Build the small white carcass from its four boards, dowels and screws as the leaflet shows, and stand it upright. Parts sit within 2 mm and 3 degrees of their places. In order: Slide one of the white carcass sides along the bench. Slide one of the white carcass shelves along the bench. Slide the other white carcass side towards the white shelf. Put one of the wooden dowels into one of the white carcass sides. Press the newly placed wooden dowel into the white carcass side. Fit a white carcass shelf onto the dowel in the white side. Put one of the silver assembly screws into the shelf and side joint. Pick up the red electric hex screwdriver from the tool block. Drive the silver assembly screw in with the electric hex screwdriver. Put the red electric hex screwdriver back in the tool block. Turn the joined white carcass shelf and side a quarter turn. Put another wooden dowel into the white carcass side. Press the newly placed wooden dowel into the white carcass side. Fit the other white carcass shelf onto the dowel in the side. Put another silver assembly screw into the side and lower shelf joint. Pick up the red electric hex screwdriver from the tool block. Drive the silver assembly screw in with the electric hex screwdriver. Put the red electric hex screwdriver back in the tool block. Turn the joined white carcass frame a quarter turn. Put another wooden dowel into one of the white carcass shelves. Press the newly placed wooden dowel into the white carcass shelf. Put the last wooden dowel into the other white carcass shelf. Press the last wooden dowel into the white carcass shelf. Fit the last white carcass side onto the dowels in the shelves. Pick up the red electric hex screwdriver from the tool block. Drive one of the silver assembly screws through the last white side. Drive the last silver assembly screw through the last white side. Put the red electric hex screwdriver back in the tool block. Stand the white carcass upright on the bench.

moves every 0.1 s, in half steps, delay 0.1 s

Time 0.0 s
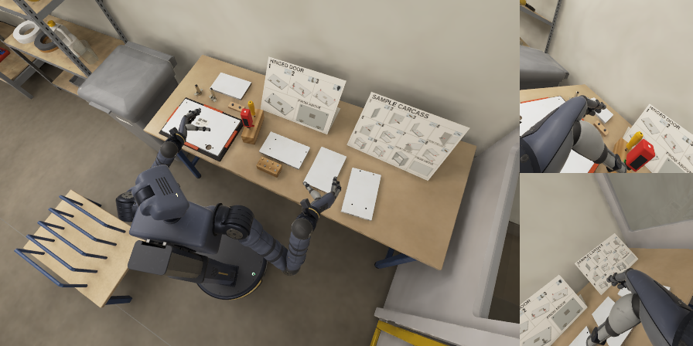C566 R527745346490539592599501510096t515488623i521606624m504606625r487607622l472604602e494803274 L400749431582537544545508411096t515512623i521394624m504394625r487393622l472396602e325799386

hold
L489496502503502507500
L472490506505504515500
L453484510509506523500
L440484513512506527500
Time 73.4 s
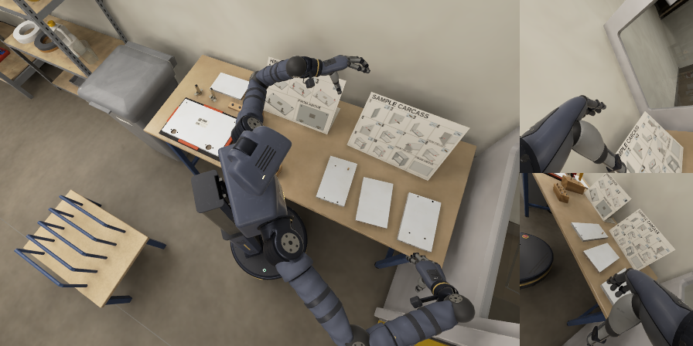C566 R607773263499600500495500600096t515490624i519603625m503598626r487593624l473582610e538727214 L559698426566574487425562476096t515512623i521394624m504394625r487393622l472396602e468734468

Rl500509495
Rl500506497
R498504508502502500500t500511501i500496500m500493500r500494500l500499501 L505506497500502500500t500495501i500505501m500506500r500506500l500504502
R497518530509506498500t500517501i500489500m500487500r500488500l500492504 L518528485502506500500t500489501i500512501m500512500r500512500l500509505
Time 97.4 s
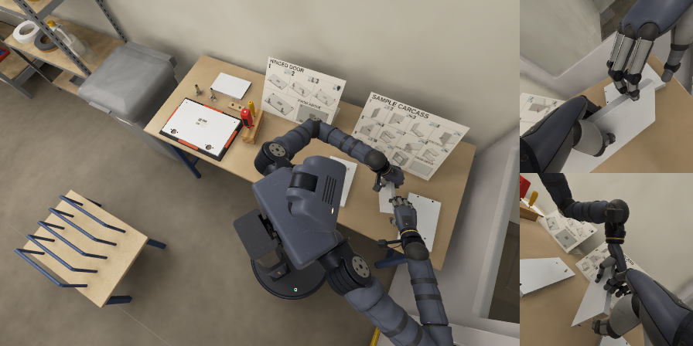C566 R599774323503589546506454589058t515511625i521583625m504584625r487583622l473586609e592730201 L602781353500600501402500520009t515467624i520441626m503444625r487447621l472446609e527755414

Rm499500501 L499494496
Rm499500501
hold
L500496498
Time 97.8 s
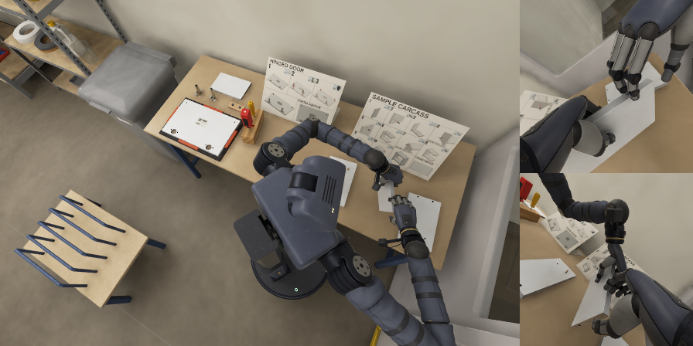C566 R599774324503589546505454589057t515511625i521583625m504583625r487583622l473586609e594729202 L602781353500600501402500519009t515466624i520441626m503444625r487447621l472446609e525755415

hold
Rm500500501
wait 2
R493482521495490497500t500495500i500505500m500506501r500505500l500505500 L492492500501510494500
R488460545491480494500m500507501 L485490501505518487500
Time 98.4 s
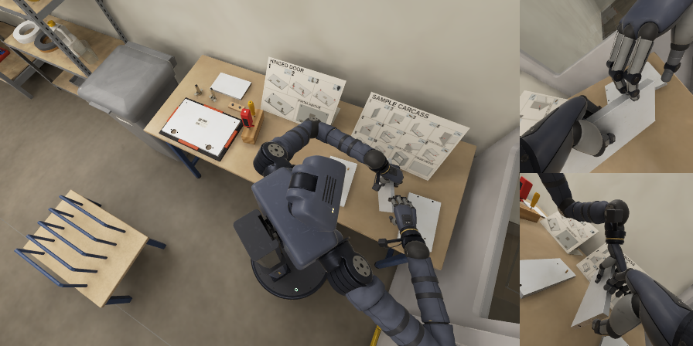C566 R599774324503589546505454589057t515511625i521583625m504583625r487583622l473586609e594729202 L602781353500600501402500520009t515467624i520441626m503444625r487447621l472446609e525755414

R485446560490474492500m500508500 L481492504508522481500
R482438564488470489500m500503499 L478494505509524479500r502510496l501502499
R482436562488466489500m500499499 L478496505511526478500
R484436564490466492500r500505500 L476500499513526478500
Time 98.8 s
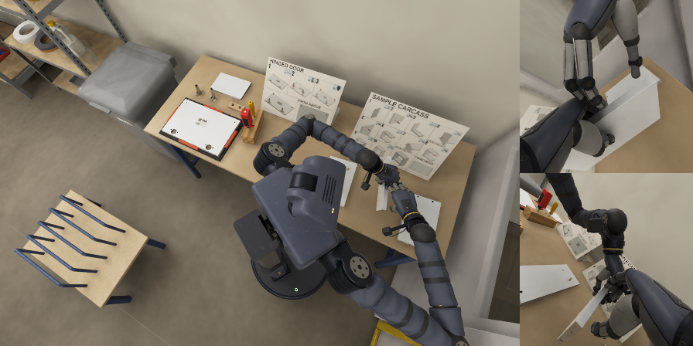C566 R596764335500592539485461591066t515506625i521588625m504586626r488584622l472591609e604731215 L599780354514599506407511535009t513467624i520442625m503443625r487445622l472446609e519755419

R486442564488468491500m499508500r499513500 L474500490515528477500t509453471i499527486m502513493r501508496
R490452563486468491500m499512502 L475494494518528473500
R489458559485468493500i500504500m500503500r500501500 L478494505520524474500
R488458557485468495500m500499500 L478498507517522477500
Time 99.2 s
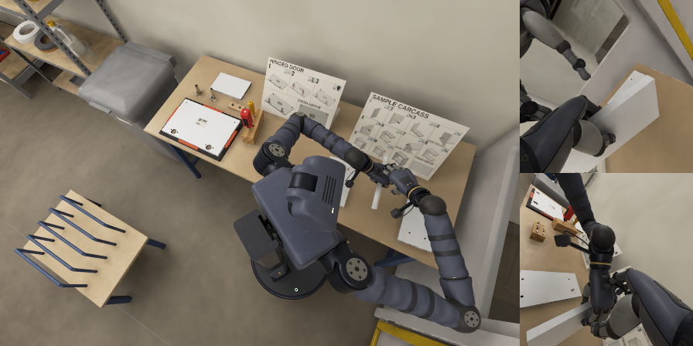C566 R593752347498595530460471587067t515506625i521587625m504589625r487590621l472591609e615729236 L595780355533594510419523554009t516467624i521442625m504444625r487446622l473447608e509755424

R488460555485466495500 L477498509517522477500
R486466554487466493500i500499500 L477500509516524475500t504454472
R484472556489468494500i500499500 L477500511515524477500
R483476558487468495500e497470600 L479500512515522477500
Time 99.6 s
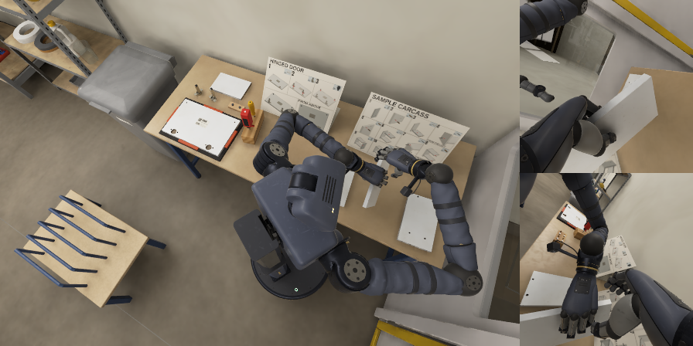C566 R590743359496598519437483576068t515506625i521589625m504589625r487589622l472591609e619724259 L591779357552584514435528570009t517466624i521441626m504444625r487447622l473448608e499754428

R483482558487466495500e489466604 L479500512514522474500
R479488559489466494500 L477500513514522474500
R477496558489468494500 L476500515515522477500
R475500556489468494500 L476500515516522475500
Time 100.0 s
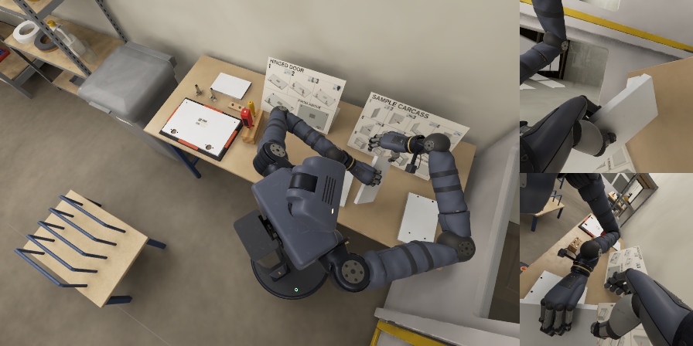C566 R586740372496600508419492559067t515506625i521588625m504589625r487589622l472591609e617717282 L587779359569572513453530583009t517466624i521441626m504444625r487447622l473448608e488752432

R477506550489472495500 L476502517516522475500
R481506541491478496500 L476502517513522476500t502454472i498529485
R489504522495488497500 L477502520513522476500
R497502505498496498500 L475504521516522475500
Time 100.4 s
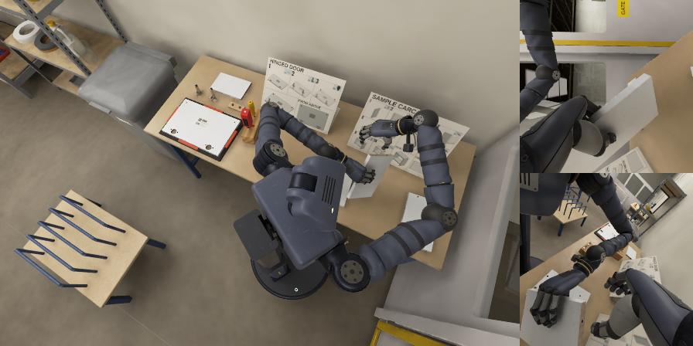C566 R581740383499600499408499540067t515506625i521588625m504589625r487589622l472591609e609714301 L582779363583556507474526593009t517467624i521441626m504444625r487447622l473448608e478747434

L475502521516522475500
L474502523514522474500
L474502527514522474500
L471504530513522476500
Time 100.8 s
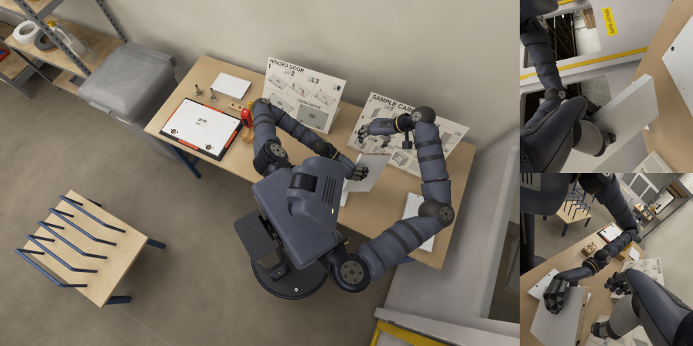C566 R581741383500600499408500538067t515506625i521588625m504589625r487589622l472591609e608714303 L577779368592538498495518598009t516467624i522441626m505444625r487447622l473448608e469741435

L470502534513522476500
L468502536514522474500
L467500540512524474500t501454472l502500500
L468500544511524476500
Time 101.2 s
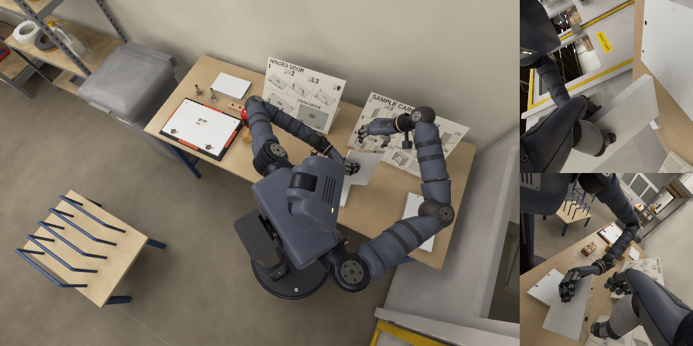C566 R581741384500600499408500539067t515506625i521588625m504589625r487589622l472591609e608714303 L570779375597521485514507599009t516467624i522441626m505444625r487447622l473448608e462736435

L468500550511524476500r502507497l499500500
L470498555511522476500
L477496550513520480500
L486496544514516485500t501454472r501507497l501501500
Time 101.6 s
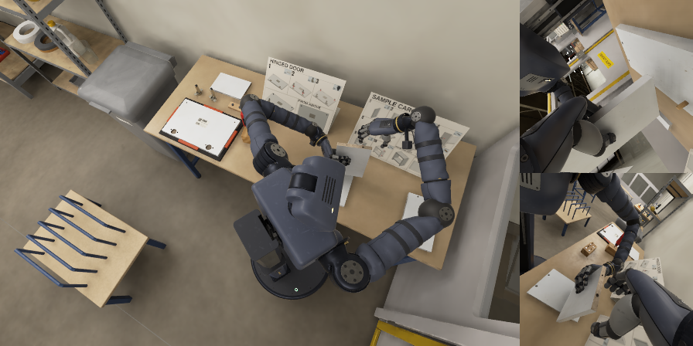C566 R581741384500600499408500539067t515506625i521588625m504589625r487589622l472591609e608714303 L563779385595505468532494595009t516467624i522442626m505444625r488446622l473447608e458733435

L495494532510510490500
L500494520508506493500
L500496510505504497500
L502498502
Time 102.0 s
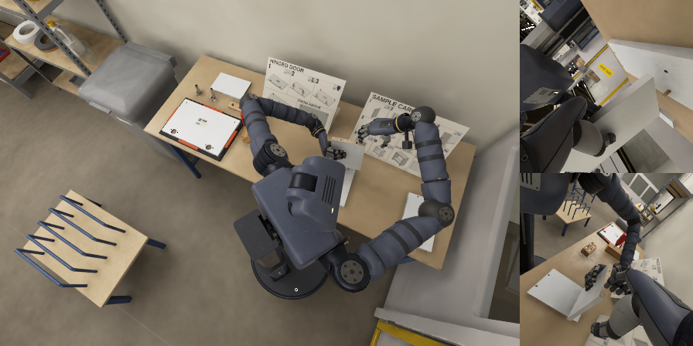C566 R581741384500600499408500539067t515506625i521588625m504589625r487589622l472591609e608714303 L560778392592500460540483590009t516467624i522441626m505444625r488446622l473447609e458732435

Lt500454472l502501499
hold
hold
hold
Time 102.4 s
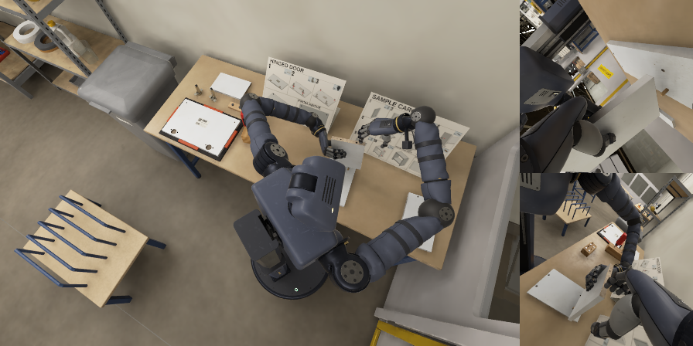C566 R581741384500600499408500539067t515506625i521588625m504589625r487589622l472591609e608714303 L561778393591500459540482590009t516467624i522442626m505443625r488446622l474447608e458732435

R498518498502500500500 L498504500501500504500l501500500
R497534497504500501500 L498508500502500511500
R498526498e506508493 L500508498503500513500
Re503494497 L500506498504500511500
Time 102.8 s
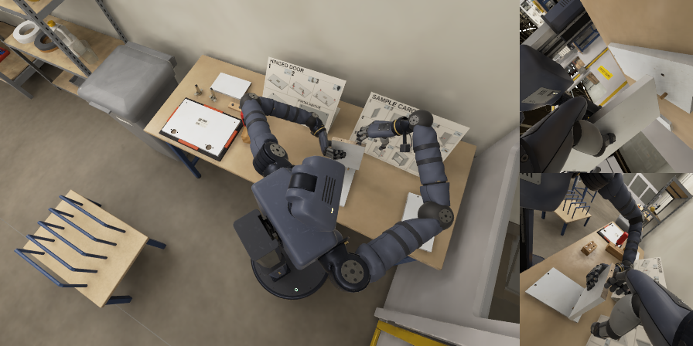C566 R581745383499600500408499539067t515506625i521588625m504589625r487589622l472591609e609716302 L560779393591506459541484590009t515467624i522442626m505443625r488446622l474447608e458732435

L498506500504500509500
L498504500502500509500
hold
Lt499454473
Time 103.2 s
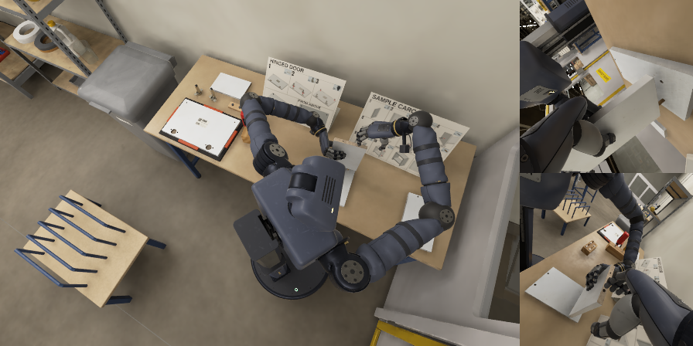C566 R581745383499600500408499539067t515506625i521588625m504589625r487589622l472591609e609716301 L560781393590513459542485589009t515467624i522442626m505443625r488446622l474447608e459731436

L500498498500500500500
hold
hold
L498500500500500502500
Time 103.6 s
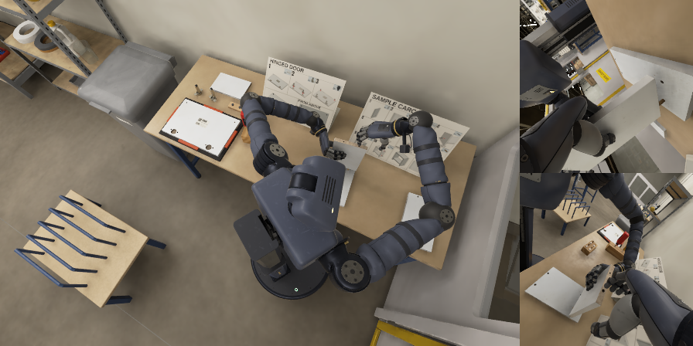C566 R581745383499600500408499539067t515506625i521588625m504589625r487589622l472591609e609716301 L560781392590513459542485589009t515467624i522442626m505443625r488445622l474446609e459731436

R500500498
hold
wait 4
L498500500498500502500
L498502502496500501500
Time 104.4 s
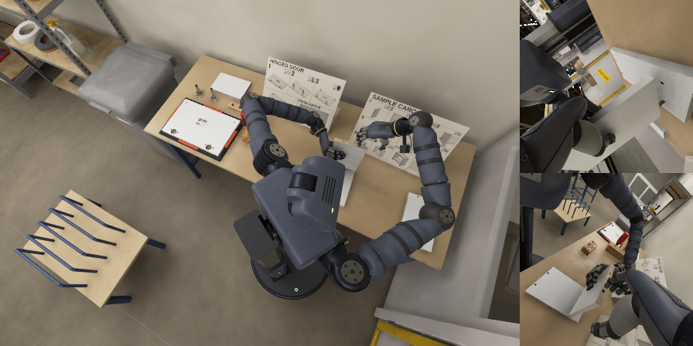C566 R581745383499600500408499539067t515506625i521588625m504589625r487589622l472591609e609716301 L560781393590514459542485589009t515467624i522442626m505443625r488445622l474446609e459731436

L500502500
L500502500
L500504500
L500504498
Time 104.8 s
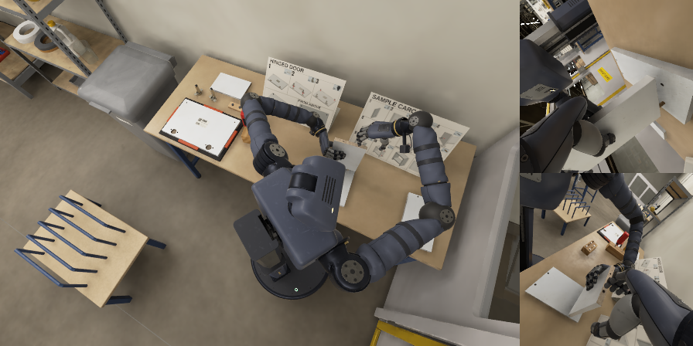C566 R581745383499600500408499539067t515506625i521588625m504589625r487589622l472591609e609716301 L560782393590514459543487590009t515467624i522442626m505443625r488445622l474446609e459732436

L500504498
L498504500
L498504500
hold
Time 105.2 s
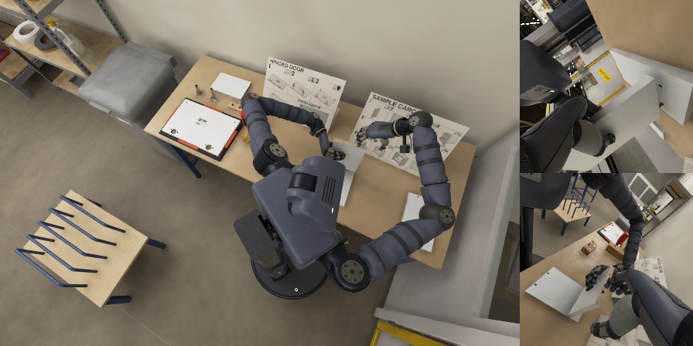C566 R581745383500600500408499539067t515506625i521588625m504589625r487589622l472591609e609716301 L560783393590514459543487590009t515467624i522442626m504443625r488445622l474446609e460732436

hold
R500512500
R500522500
R500526500
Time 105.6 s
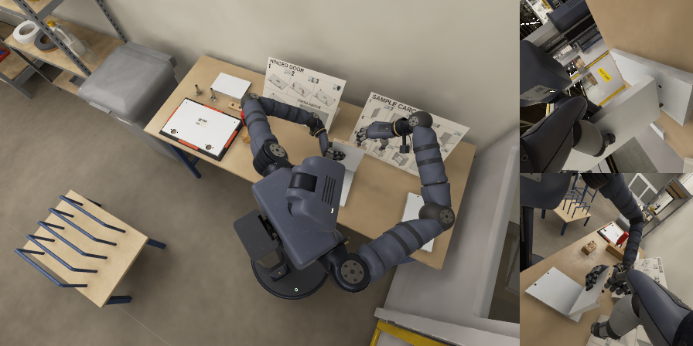C566 R581746383500600500408499539067t515506625i521588625m504589625r487589622l472591609e609716301 L560783393590514459542487590009t515467624i522442626m504443625r488445622l474446609e460732436

R500524500
R500520500
R500516500
R500514500 L500502498
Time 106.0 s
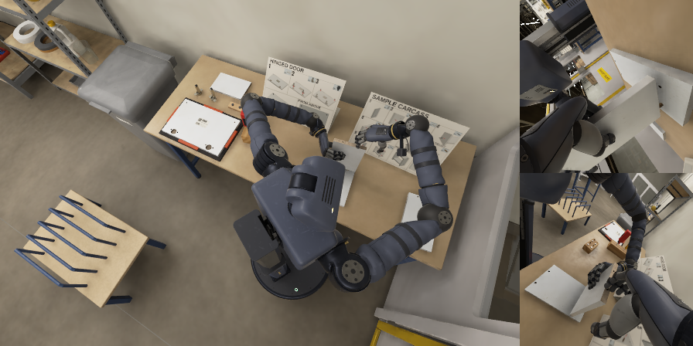C566 R581752383500600500408499539067t515506625i521588625m504588625r487589622l472591609e609719301 L560783393590514459542487590009t514467624i522442626m504443625r488445622l474446609e460732436

R500516500 L500504500
R502520500m500501501 L500506500498500500500
R502524500 L500506500m500512494l502501499
R502526500 L500506500500500500500
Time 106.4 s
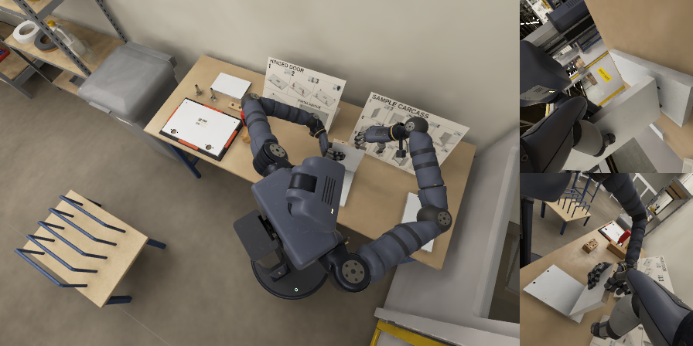C566 R580753384499600501408498539067t515506625i521588625m504587624r487589622l472591609e609721300 L560784393590513459542488590009t515467624i522442625m504443625r488445622l474446609e460733436

R502530498m500502502 L500506500
R502532500i500501501 L500508500l501500500
R502536500 L500508500
R502538500 L500508500
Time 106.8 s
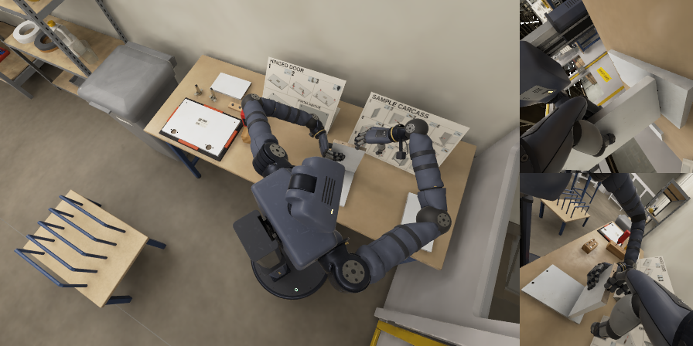C566 R580755383497600503408496539067t515506625i521587625m504587624r487589622l472591609e610723300 L560786393590513460542488590009t514467624i522442625m503444625r488445622l475446608e460734436

R502540500i500502500 L502508500
R502540500m500503502 L502510500l499500500
L500510500
Rm500503503
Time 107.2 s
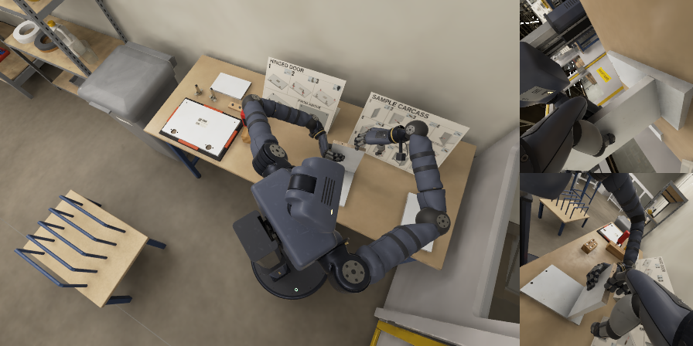C566 R580756383496600504408495539067t515506625i521587625m504587624r487589622l472591609e610724299 L560787392590513460542488590009t514467624i522442625m503444625r488445622l475446608e461734436

Ll498500500
hold
hold
R502538502m500504503
R502540502i500503500
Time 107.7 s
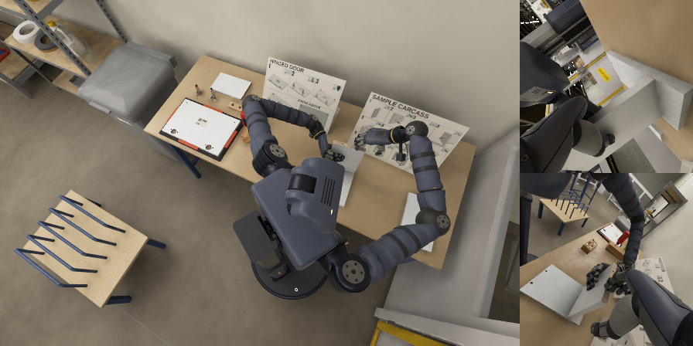C566 R580756383496600504408495539067t515506625i521587625m504587624r487589622l472591609e610724299 L560787392591513460542488590009t514467624i522442625m503444625r488445622l473445608e461734436

R502544502
R502546502
Rm500505504
R502546502
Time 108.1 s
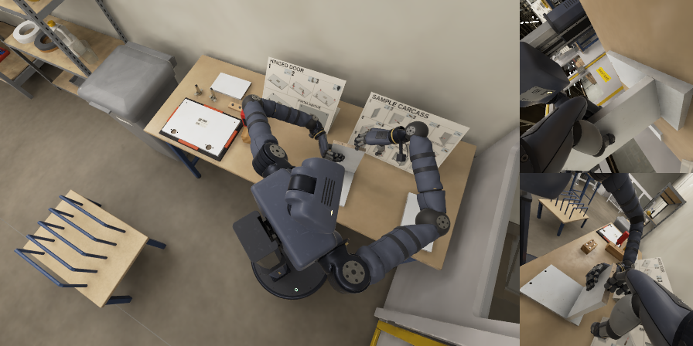C566 R580756383495600505408494539066t515506625i521587625m504587624r487589622l472591609e610725299 L560787392591513460542488590009t514467624i522442625m503444625r488445622l473445608e461734436

hold
Rm499506504
Ri501503501m499507504
R502548502i501503500
Rm499508504
R502550502
Rm499509504
hold
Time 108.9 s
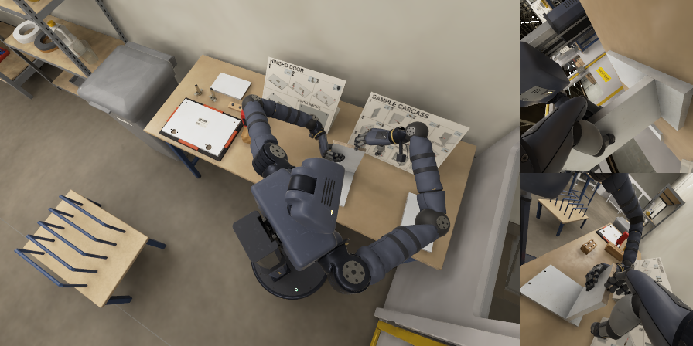C566 R580756383495600505408493539067t515506625i521590625m504586624r487589622l472591609e610725299 L560787392591513460542488590009t514467624i522442625m503444625r488445622l473445608e461734436

hold
R502538502i500500501m499510505
R502524502
R502508502i500499500
R500492502i500498499
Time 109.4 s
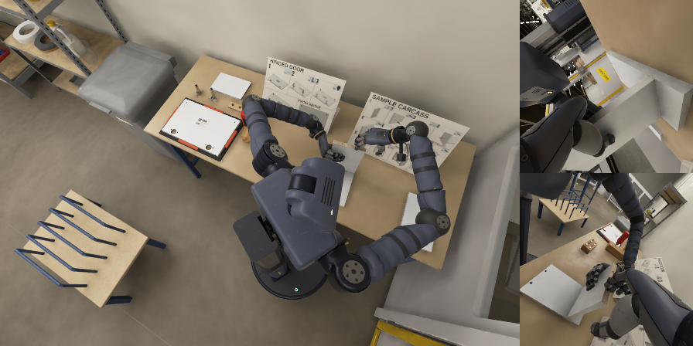C566 R581756383496600504408495539068t515506625i521590626m504587626r487589622l472591609e610725299 L560787392591513460542488590009t514467624i521442625m503444625r488445622l473445608e461734436

R498466500m500510502e499460506
R496440489m500503499e504452501
R488446454m501495497
R478468422m500492497 L500504500
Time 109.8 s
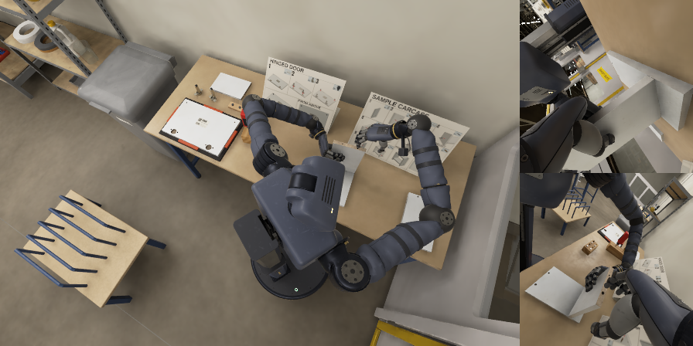C566 R580747381499600501408499539071t515506625i521588625m504596628r487589622l472591609e610718300 L560787392590513459542488590009t513467624i521442625m503443625r488445622l472445609e461735436

R479482407 L502500498502500502500
R478492405m500497499 L507494495503500507500
R478498415 L514488493506500511500
R480498432 L523482491509500516500
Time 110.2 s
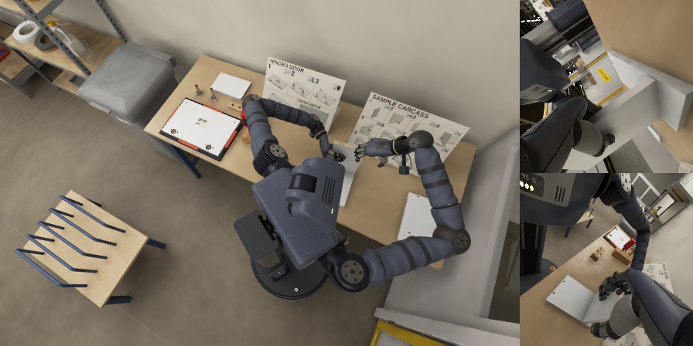C566 R575743361500600501408500539068t515506625i521588625m504589626r487589622l472591609e616718284 L561787392590517460542489590009t514467624i522442625m503443625r488445622l473445609e461735436

R488498461 L530480486511500523500
L536478483512502527500e541480509
L541478482514500532500
L545480481515500534500
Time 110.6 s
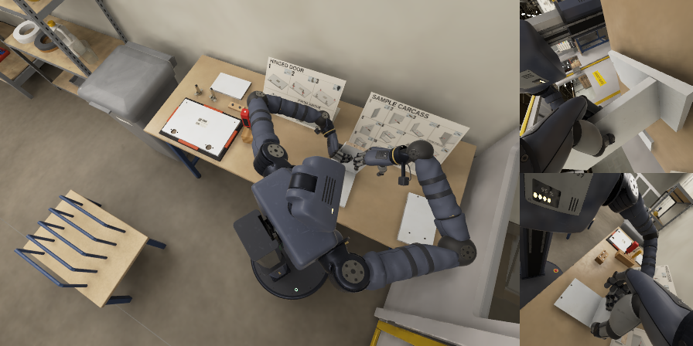C566 R573743355500600501408500539068t515506625i521588625m504588625r487589622l472591609e618719276 L568783389585536461545490589009t514467624i522442625m503443625r488445622l473445609e466732437

R500504498 L546484479515500534500
L548488478515500534500
L548492478515500534500
L547496480515500534500
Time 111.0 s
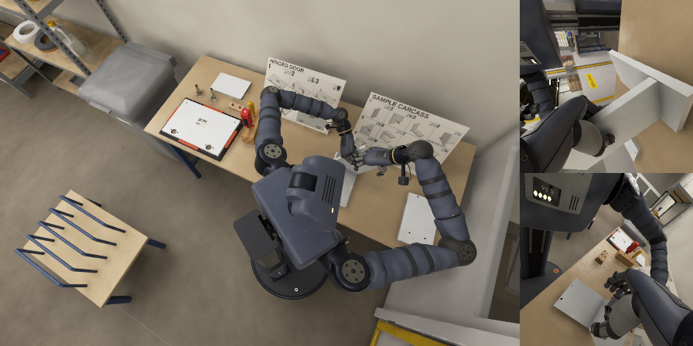C566 R573743354500600500408499539068t515506625i521588625m504588625r487589622l472591609e618719276 L578781385572561466548492587009t513467624i522442625m503443625r488445622l472445609e482728439

L547500480515498534500
L550504478515498534500t502454473i498529485l501501500
L549510480515500534500
L547514480517500534500
